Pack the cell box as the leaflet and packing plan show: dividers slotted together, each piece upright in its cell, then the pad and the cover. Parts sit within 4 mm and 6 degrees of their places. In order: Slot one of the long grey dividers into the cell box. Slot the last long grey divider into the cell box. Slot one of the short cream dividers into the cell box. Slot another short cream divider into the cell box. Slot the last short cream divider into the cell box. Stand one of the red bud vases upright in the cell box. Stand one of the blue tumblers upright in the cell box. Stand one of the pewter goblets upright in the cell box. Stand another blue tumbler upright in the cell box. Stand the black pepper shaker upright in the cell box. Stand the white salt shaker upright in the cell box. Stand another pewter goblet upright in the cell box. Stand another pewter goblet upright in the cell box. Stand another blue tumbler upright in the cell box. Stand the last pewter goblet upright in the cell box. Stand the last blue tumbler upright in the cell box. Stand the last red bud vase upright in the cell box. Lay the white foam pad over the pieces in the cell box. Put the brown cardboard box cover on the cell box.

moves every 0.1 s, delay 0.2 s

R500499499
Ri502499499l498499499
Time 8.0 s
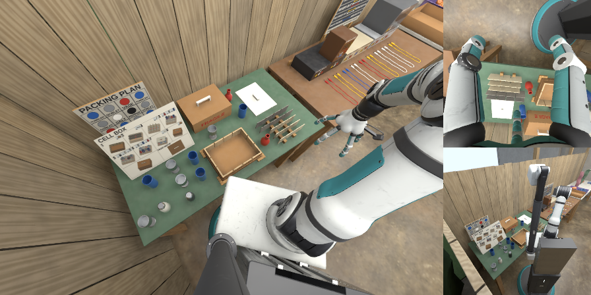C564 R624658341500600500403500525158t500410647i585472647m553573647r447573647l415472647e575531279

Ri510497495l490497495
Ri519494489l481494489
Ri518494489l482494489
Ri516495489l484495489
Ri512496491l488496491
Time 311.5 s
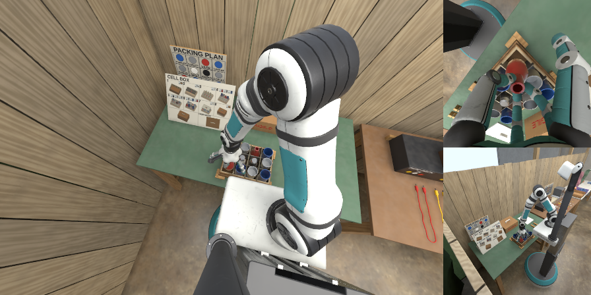C564 R512699327500600500543500591020t500483647i589471645m511515647r489515646l411471646e529541298

R501504498
R501504498
R501504499
R501505500
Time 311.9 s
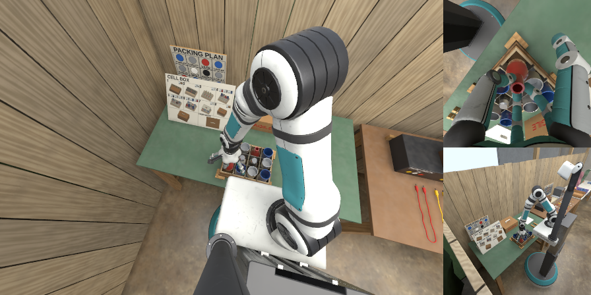C564 R512701327501600500543500591020t500483647i589471645m511515647r489515646l411471646e528542299

R501505500
R501504499
R501503499
R501504499
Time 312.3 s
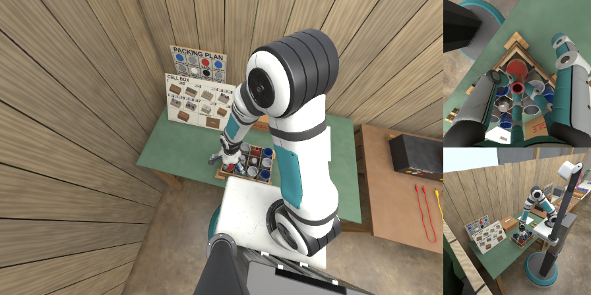C564 R512704327501600500543500591020t500483647i589471645m511515647r489514646l411471646e527544301

R501504499
R501505499
R501505499
R501505498
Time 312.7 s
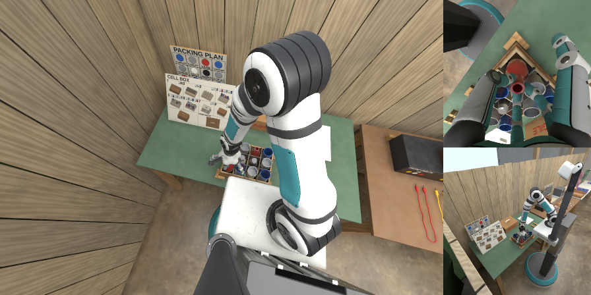C564 R512706327500600500543500591020t500483647i589471645m511515647r489515646l411471646e526545303

R501504498
R501504498
R501505499
R501505500
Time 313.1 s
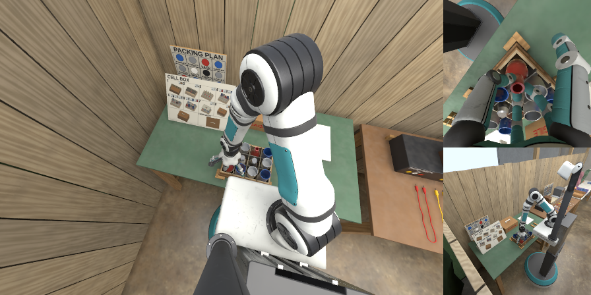C564 R512709327501600500543500591020t500483647i589471645m511515647r489514646l411471646e525547305

R501504500
R501504499
R501504499
R501504499
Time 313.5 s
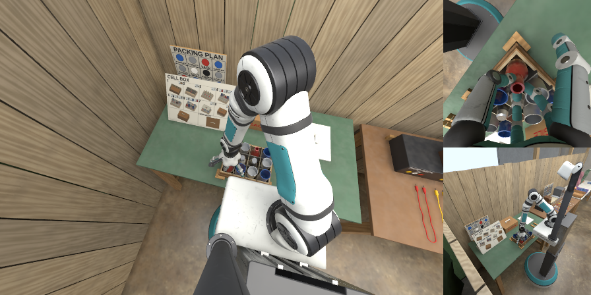C564 R512711327501600500543500591020t500483647i589471645m511515647r489515646l411471646e524549307

R501504499
R501504499
R500504499
R500504498
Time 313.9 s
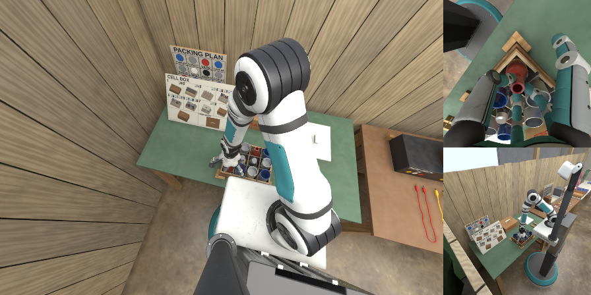C564 R512714327501600500543500591020t500483647i589471645m511515647r489514646l411471646e523551308

R500503498
R500502499
hold
R501500499
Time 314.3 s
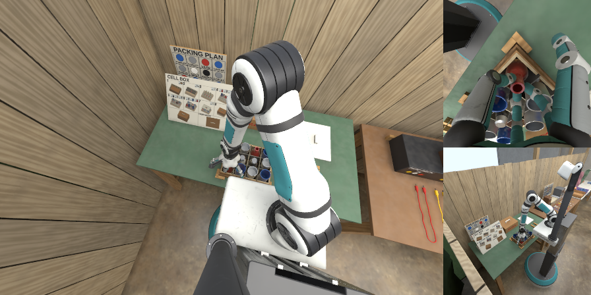C564 R512716327501600500543500590020t500483647i589471645m511515647r489514646l411471646e522553310

hold
hold
hold
hold
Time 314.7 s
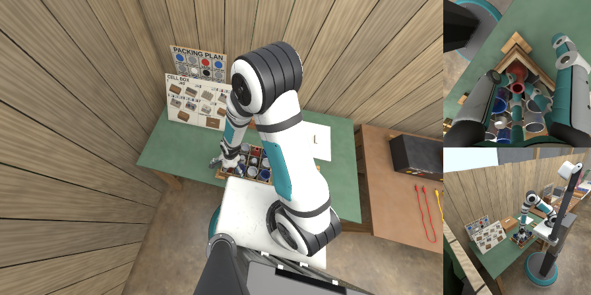C564 R512716327500600500543500591020t500483647i589471645m511515647r489515646l411471646e522554310

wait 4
Rt500508496m493493495r506495496
Rt500502499m498498499r501499499
Rt500499500m500501500r500501500
Rr500501500
Rt500499500m501501500r500501500
hold
Rt500496499i502499499m502503499r498503499l498499499
Rt500494499i510497495m503504499r497505499l489496494
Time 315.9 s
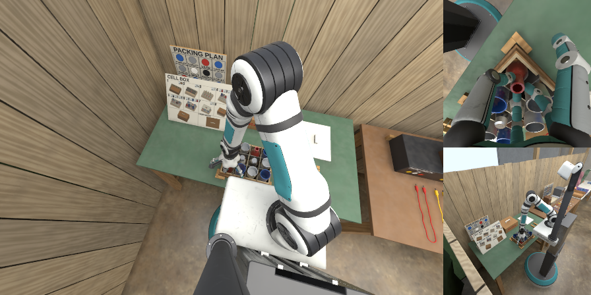C564 R512716327500600500543500591024t500481647i589471645m512517647r488516646l411471646e522554310

Ri516495491m502503499r497504500l487496492
Rt500497500l484495490
R501500499i512496491r500501501l487496491
Ri509496492r500500501l490497492
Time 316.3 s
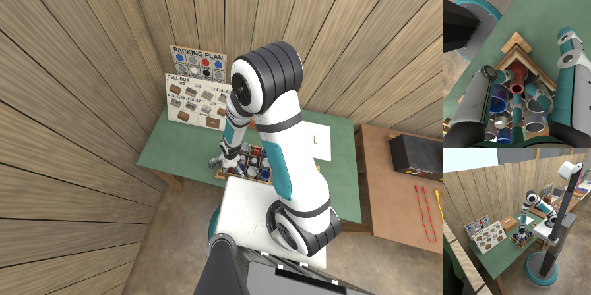C564 R512716327500600500543500591033t500476646i600468639m514520646r485520646l401468640e522554310

Ri507497494m501500501l493498494
Ri505498496
Rm501501501
R501497499
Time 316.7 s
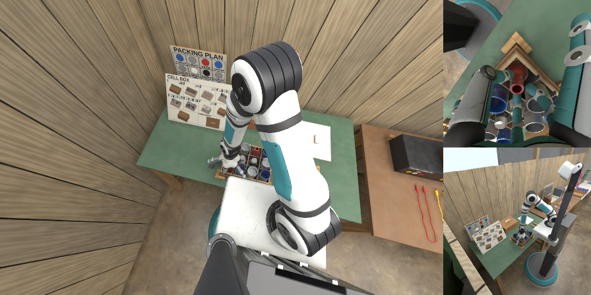C564 R512716327500600500542500591034t500475646i612463630m515519647r485521647l388464630e522554310

R501490498m500501500
R501482498
R503474500m499500500
R509472503500502500500
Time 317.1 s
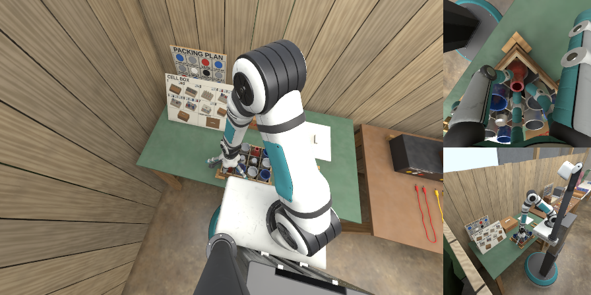C564 R512714327500600500542500591034t500475646i613463629m515520647r485520647l387464629e522552309

R521477506500506500500
R532485509500510500500t500499500m501501500r500501500
R542492514500513500500
R547497517500514500500
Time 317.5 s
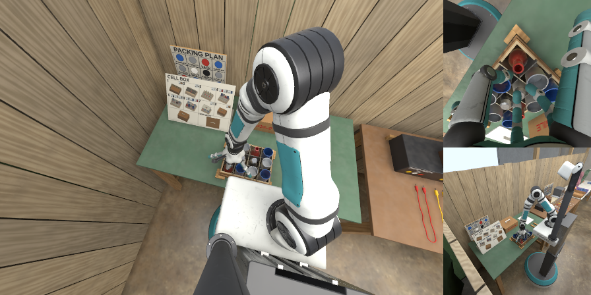C564 R518704329500600500548500588034t500475646i613463629m514520647r485520647l387464629e529544303

R548500517500514500500
R548501516500514499500
R549500514500514499500
R549499514500514499500
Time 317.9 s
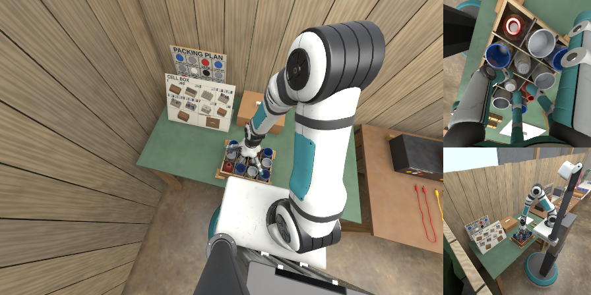C564 R537703336499600500565501576036t500474647i613463629m515521647r485521647l387464629e542543306

R550499515500514499500
R550499517500515499500
R550499517501515499500
R550499516501514499500
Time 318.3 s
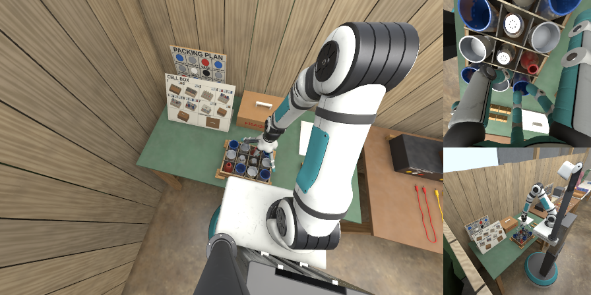C564 R558703342500600499579501561036t500474647i613463629m515521647r485521647l387464629e555544308

R549500514500514500500
R549499513500514500500
R548498512500514499500
R548497513500514499500
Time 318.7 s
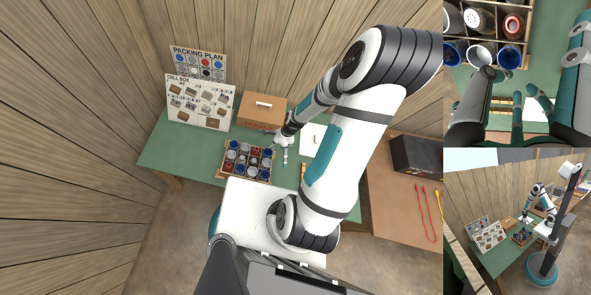C564 R579703349499600499591501542036t500474647i613463629m515521647r485521647l387464629e568546310

R548497515500514499500
R548498515500514499500
R547500515500514499500
R546503514500514500500
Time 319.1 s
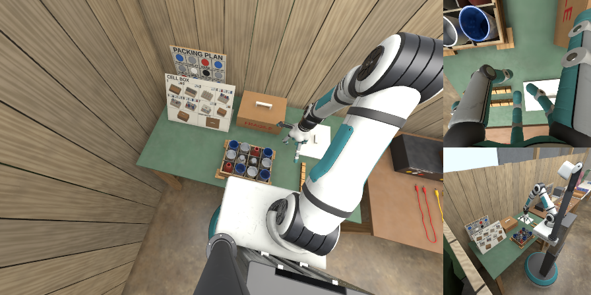C564 R600702356499600499598501522036t500474647i613463629m515521647r485521647l387464629e578550310

R546506516501513500500
R546510517501511499500
R545514517500511499500
R545517517500511499500
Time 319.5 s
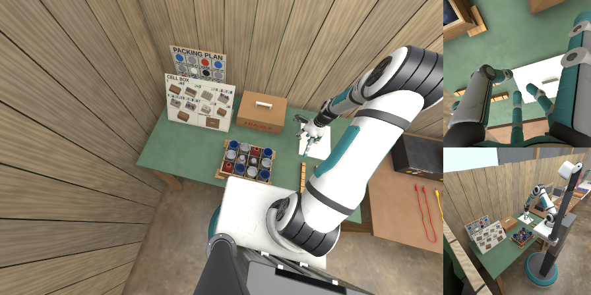C564 R620704363499600500600501502036t500474647i613463629m515521647r485521647l387464629e588557312

R544516517500511499500
R541515517501511499500
R540516516501512499500
R535519514501511500500
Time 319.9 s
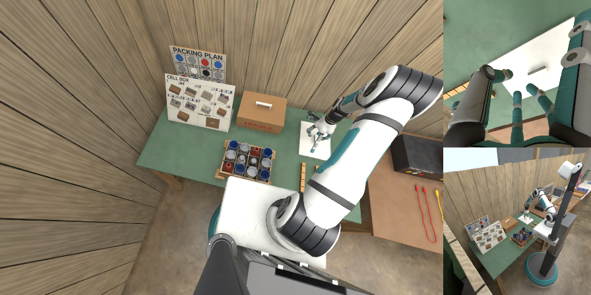C564 R639711370499600499599500485036t500474647i613463629m515521647r485521647l387464629e598570316

R524523509
R513524505
R504519501500500499500
R499512499
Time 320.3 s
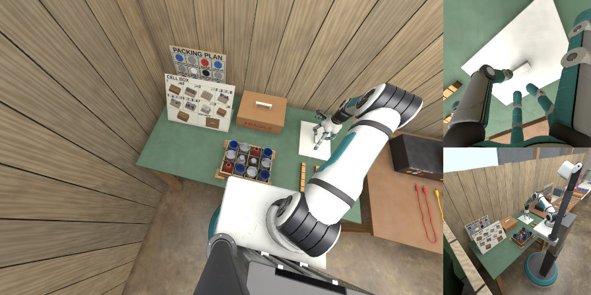C564 R652721376499600499596501474036t500474647i613463629m515521647r485521647l387464629e606585319

R498505499
R499501500
hold
hold
